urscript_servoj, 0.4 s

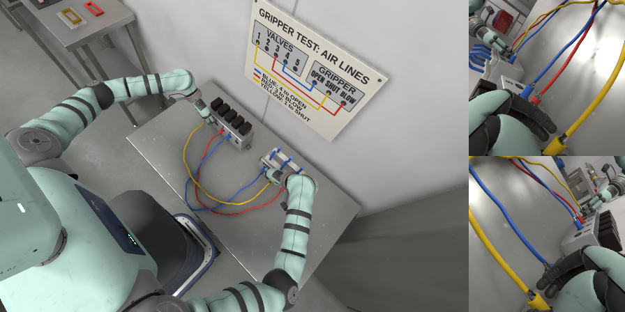R joints 45 37 -38 74 106 -79 -48, 531 -158 58, 19 0 -98, -2 100 0, 23, tips 12 22 104, 18 57 105, 3 57 105. L joints 48 48 -48 70 121 -74 -58, 532 226 57, 17 0 -99, 1 100 0, 25, tips 12 -20 104, 17 -58 105, 4 -58 105. Torso joints 356. Base. Camera 199 -226 882, 33 27 -91, 71 -71 5
servoj([0.7836, 0.6503, -0.6550, 1.2892, 1.8495, -1.3824, -0.8360]) # right
rq_move(183) # right
set_thumb([0.012, 0.022, 0.104]) # right
set_index([0.018, 0.057, 0.105]) # right
set_middle([0.003, 0.057, 0.105]) # right
servoj([0.8445, 0.8387, -0.8327, 1.2244, 2.1061, -1.2922, -1.0193]) # left
rq_move(175) # left
set_thumb([0.012, -0.020, 0.104]) # left
set_index([0.017, -0.058, 0.105]) # left
set_middle([0.004, -0.058, 0.105]) # left
set_torso([0.356])
set_base([0.000, 0.000, 0.0000])

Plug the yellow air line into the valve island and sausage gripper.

servoj([0.7791, 0.7032, -0.6558, 1.4003, 1.8648, -1.4010, -0.7491]) # right
set_thumb([0.013, 0.022, 0.104]) # right
set_index([0.018, 0.058, 0.106]) # right
servoj([0.8383, 0.9058, -0.8268, 1.3414, 2.1130, -1.2955, -0.9441]) # left
set_thumb([0.013, -0.019, 0.105]) # left
